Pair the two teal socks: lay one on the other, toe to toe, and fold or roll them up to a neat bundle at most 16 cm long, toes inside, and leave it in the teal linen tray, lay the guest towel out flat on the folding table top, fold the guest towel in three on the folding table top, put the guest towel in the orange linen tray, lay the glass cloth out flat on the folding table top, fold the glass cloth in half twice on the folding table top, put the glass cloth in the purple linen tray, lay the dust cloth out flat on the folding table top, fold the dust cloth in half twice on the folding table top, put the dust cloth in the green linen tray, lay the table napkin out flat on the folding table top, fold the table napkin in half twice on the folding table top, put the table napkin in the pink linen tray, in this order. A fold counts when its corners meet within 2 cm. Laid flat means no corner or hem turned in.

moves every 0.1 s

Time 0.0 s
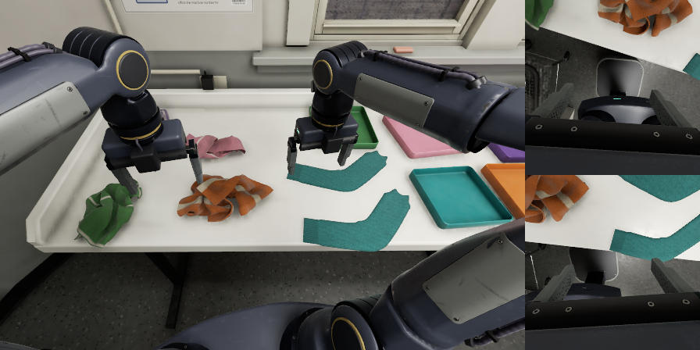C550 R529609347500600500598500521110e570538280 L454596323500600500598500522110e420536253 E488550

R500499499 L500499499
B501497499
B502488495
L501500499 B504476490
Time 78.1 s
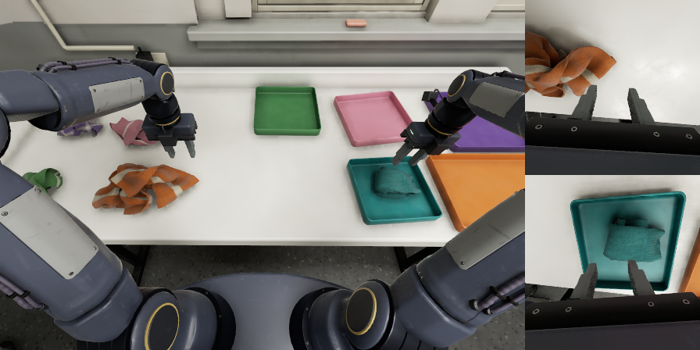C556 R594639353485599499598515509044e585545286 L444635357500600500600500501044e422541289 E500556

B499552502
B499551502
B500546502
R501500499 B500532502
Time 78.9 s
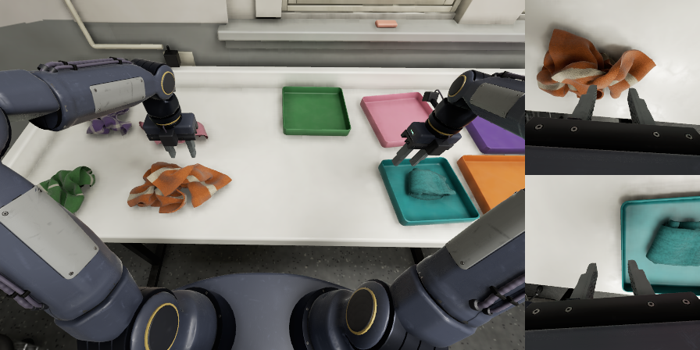C556 R595639353486599499599515509044e587545286 L445635357501600500600499501044e424541289 E500556

hold
hold
hold
hold
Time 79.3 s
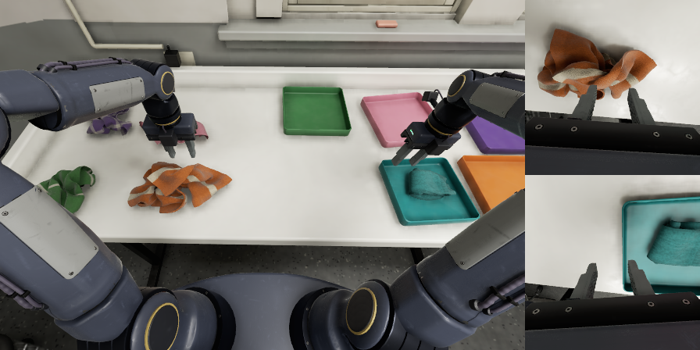C556 R595639353486599499599514509044e587545286 L445635357501600500600499502044e424541289 E500556

R495499499500498500500 L500499494501502503500
R489499499500497500503 L499499489502505506503
R483499499500495499500 L499500483503507509500
R478499500500494499500 L499500481504509511497
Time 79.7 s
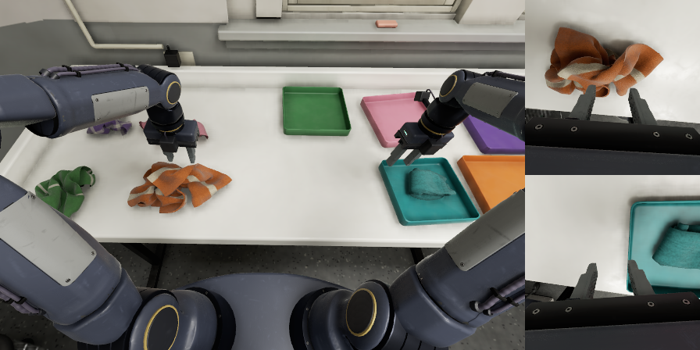C556 R590639353486599498598514515044e586545286 L445635352491600504599509494047e425540286 E500556

R475499501500493499500 L499501481505509513500
R474499501500493499497 L498501483505509513493
R471499502500493500500 L498502484504510513500
R469499502500493500500 L497503486504510513497
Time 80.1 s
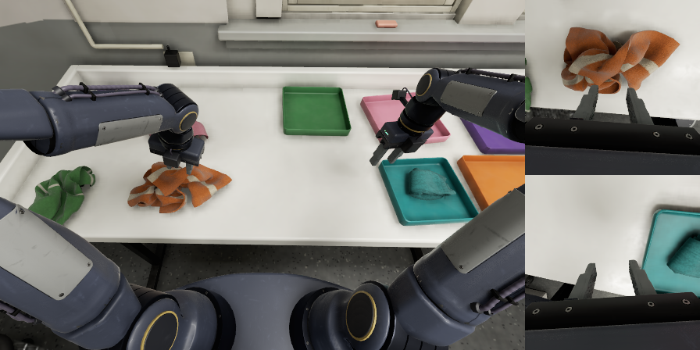C556 R579638354487599496596513524047e584544287 L444636345474596512594528482039e427537281 E500556

R469500502500493499500 L497504487504509513500
R468500501500493499500 L496504489504509512500
R467500502500493500500 L496504490504510513500
R466499502500493500500 L496505492505510513500
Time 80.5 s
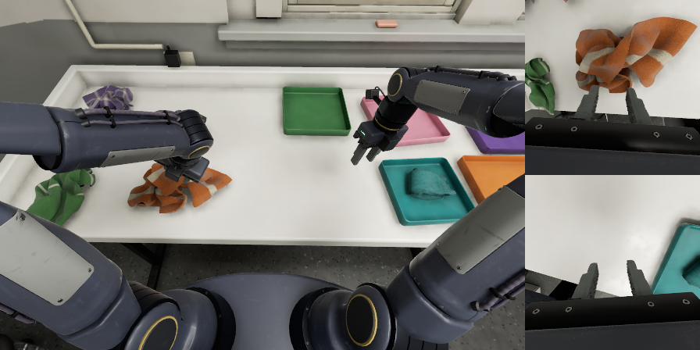C556 R565639356489599495593512534041e581544289 L443638341459588523584546471039e429536280 E500556

R466499503500493499500 L496506493505509513500
R465499503501493499497 L495506494504509512497
R464500503500493500507 L494507495504509513507
R463500502500493500500 L493508495504509513500
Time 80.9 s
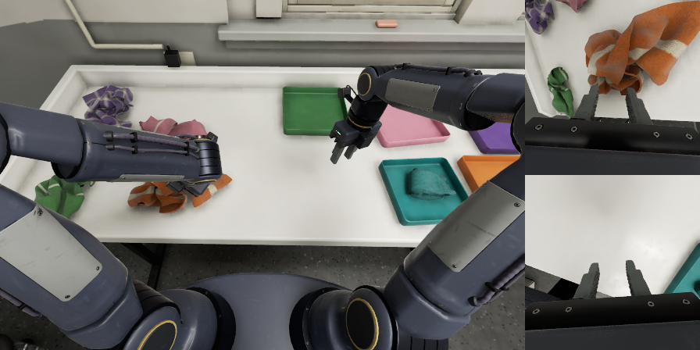C556 R553639357490599494590511542038e577544293 L441640339449580533572560465039e433536283 E500556

R463499503500493499500 L493508496504510513500
R462499503500493499500 L493508497504509512500
R461500503501492500500 L494509499504508511500
R460502504501491500495 L492512500503506508500
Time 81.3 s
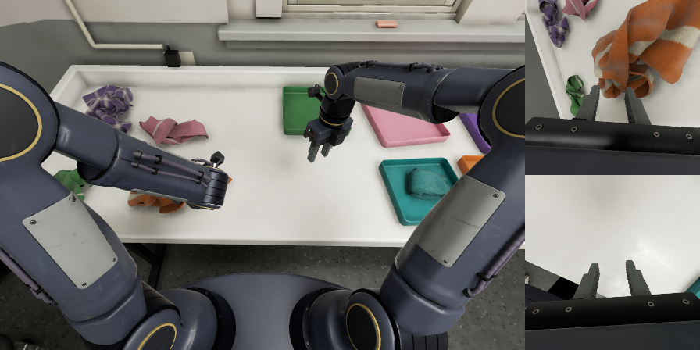C556 R535639359492599494584510553038e572545299 L438645339440566545554575461036e439538289 E500556

R457506504501488500500 L488519503502504505500
R456511505501487500500 L484525505501501502503
R462511504502489500500 L486524506500500500500
R473508503502492500500 L490517505500500499495
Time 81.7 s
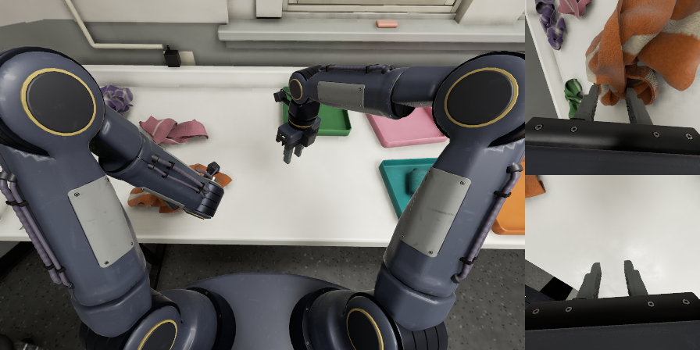C556 R520643360493600494575509565033e564549306 L433653341439564547551577460039e443543299 E500556

R487503500501496500500 L495508502
L498502500500500500500
L500499499500500500505
hold
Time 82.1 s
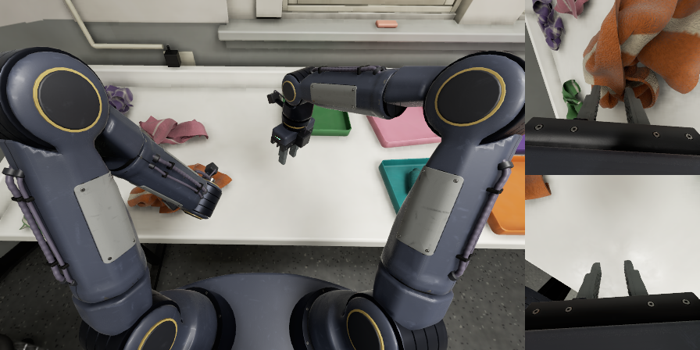C556 R516644361494600494573508568033e562549308 L432655342440565547551576460034e443544301 E500556

hold
hold
L499503499
L498506499
L497509500
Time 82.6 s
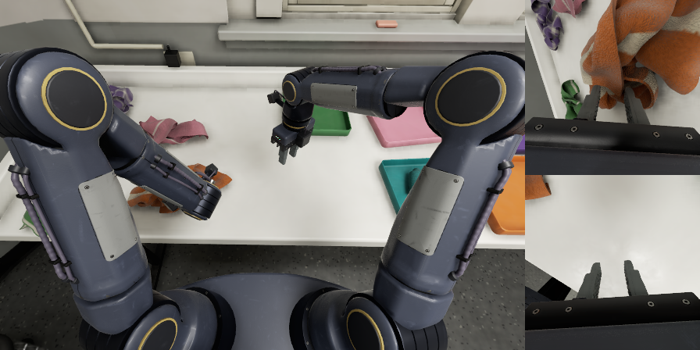C556 R516644361494600494573509568033e562549308 L431657342440565547551576460034e444545303 E500556

L496510501
L494509503
L493508505
L493505505
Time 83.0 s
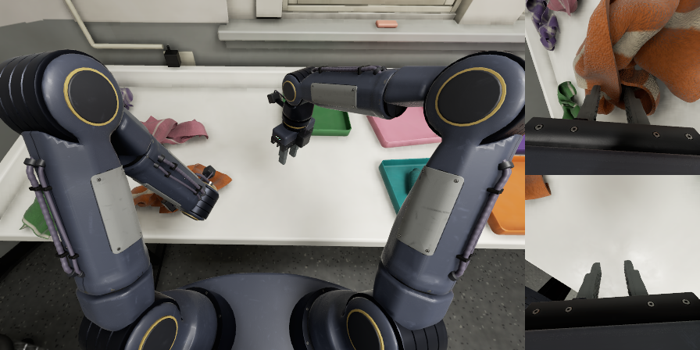C556 R516644361494600494573509568033e562549308 L429661343440565547551576460034e444548307 E500556

L495503503
hold
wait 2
L499500500500500500492
L498500500500500500483
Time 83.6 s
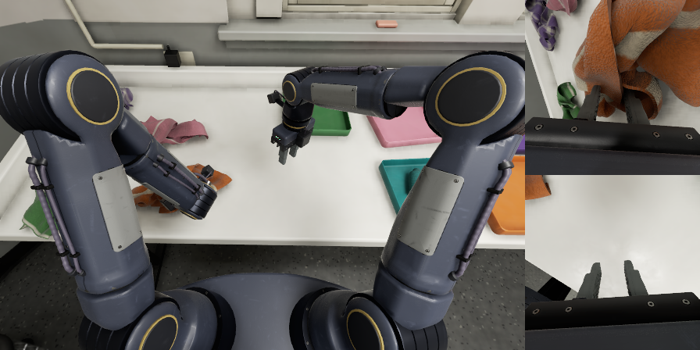C556 R516644361494600494573509568033e562549308 L428662344440565547551576460034e443549308 E500556

L498500501
L498500501500500500477
hold
L499500500500500500495
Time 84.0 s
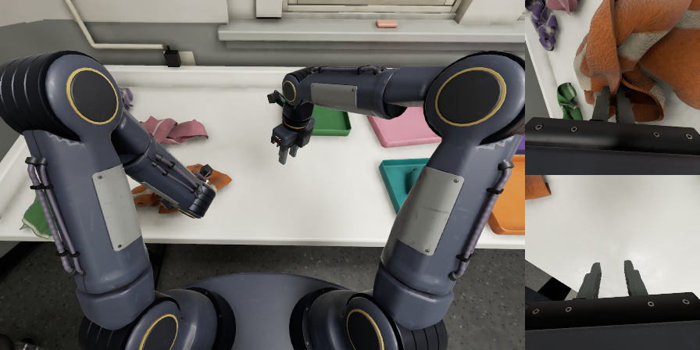C556 R516644361494600494573509568033e562549308 L427662345440565547551576460008e443549308 E500556

L499500501
L498500501
hold
hold
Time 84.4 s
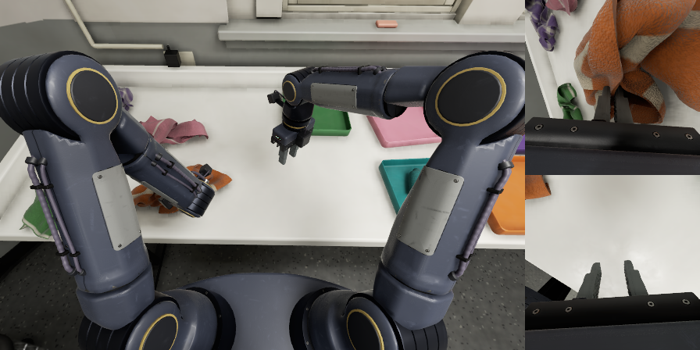C556 R516644361494600494573509568033e562549308 L426662345440565547551576460005e442549308 E500556

hold
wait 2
R493501499 L501495498499502499500
R484503499 L502490497497503498500
R475505499 L502484497495505496500
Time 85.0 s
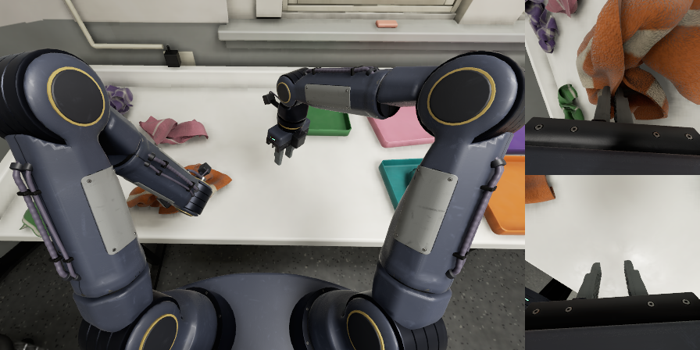C556 R513644361494600494573509568033e560550309 L426660345442566547551575458005e441547305 E500556

R470506499 L501482497493506495500
R469508499 L500482497492507495500
R470508499 L499483498492508494500
R472508499 L499484500491509493500
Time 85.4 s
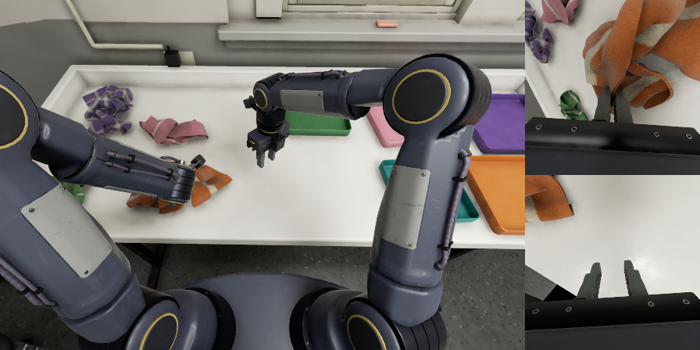C556 R500648361494600494573508568033e552553313 L427652344453577544552564443005e433539290 E500556

R473508499 L498485500490509493500
R473508499 L497485501490510493500
R474508499 L496486501490510493500
R475508499 L494486501490510493500
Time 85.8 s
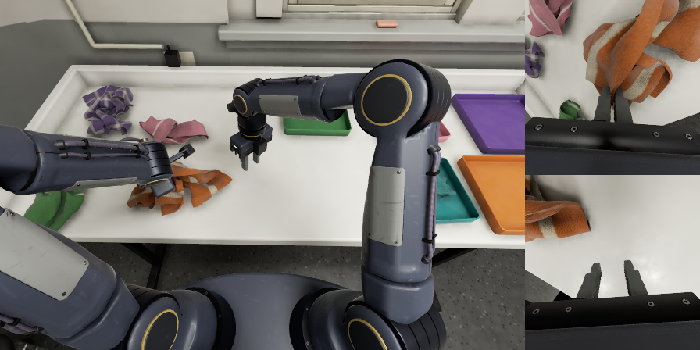C556 R489652361494600494573508568033e545556317 L425647345467586538549550428005e426537277 E500556

R477508499 L493487502490510493500
R478508499 L492488503490510493500
R479509499 L492489504491510493500
R484506500 L493491503493508494500
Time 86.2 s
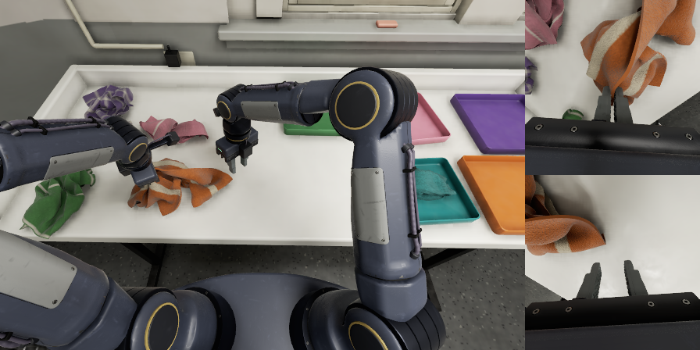C556 R479655360494600494573508568033e537560319 L422642347481594530543535417004e422536271 E500556

R490504500 L496494502495506496500
L499497501497503498500
R500500499
hold
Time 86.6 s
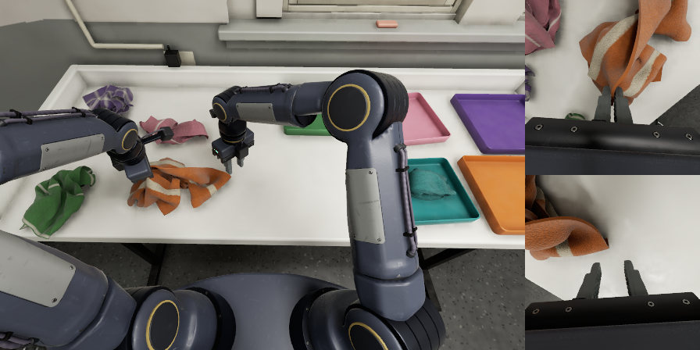C556 R478656361494600494573509568033e535561320 L421641347485595527541531414004e421537270 E500556

hold
L501499499500501500500
hold
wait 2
R507496499 L501501503499499499500
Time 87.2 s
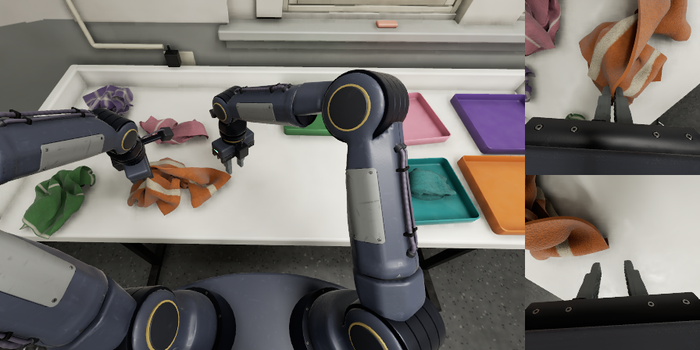C556 R478656361494600494573509568033e535561320 L421641347485595527540531414004e421537270 E500556

R514493499 L501503508497497498500
R521489499 L501505514496496497500
R525487499 L502506517495495497500
R527486498 L501507516495495496500
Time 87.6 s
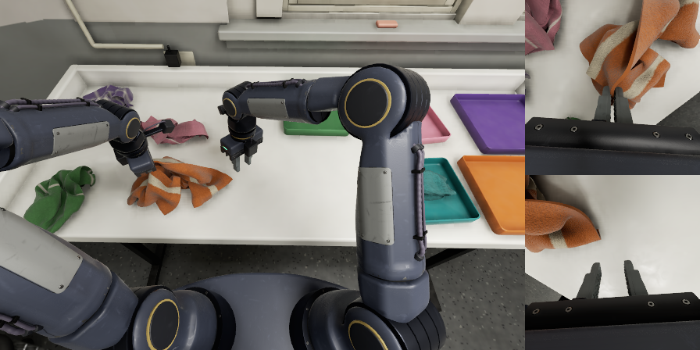C556 R485652361494600494573509568033e541558318 L421643353487597521545525414004e421539278 E500556

R527486498 L501508514496495496500
R526486498 L500509512497496497500
R526485497 L501509512498497498500
R526485497 L501510511498497498500
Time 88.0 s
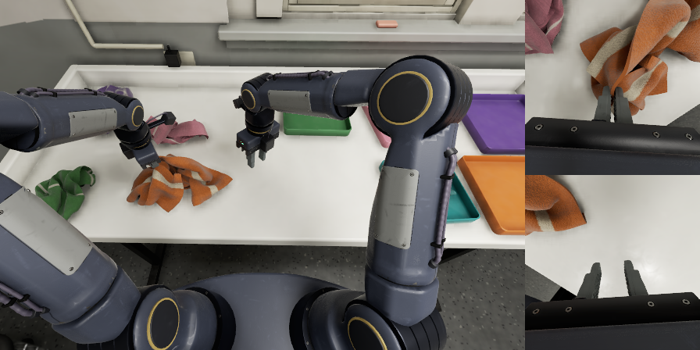C556 R496647360494600494573509568033e549553314 L421647359491598516551518416004e421542287 E500556

R526484497 L501510510499497498500
R526485497 L500510508499497499500
R524486497 L501509506498497499500
R520489497 L501508504498497499500
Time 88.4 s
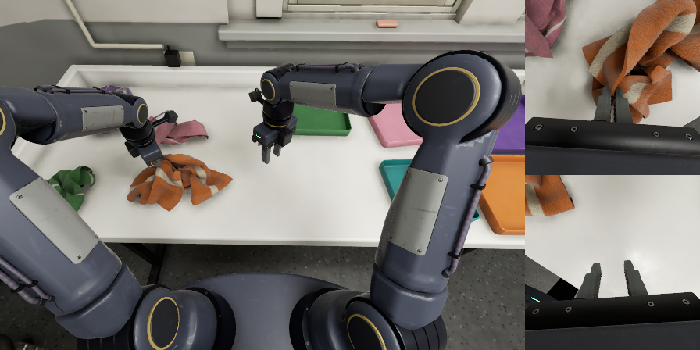C556 R506641359493600494573509568033e556549309 L420652363492599513555515418004e421545294 E500556

R514491497e512498496 L501506502499498499500
R507495498e507500499
L500500499
hold
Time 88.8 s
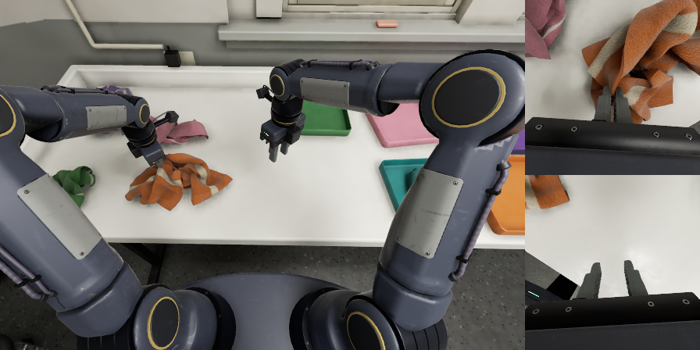C556 R510639359494600494573509568033e560548307 L421654364493599512557514419004e420546295 E500556

hold
hold
L501497499500500500520
L502494498500499500526
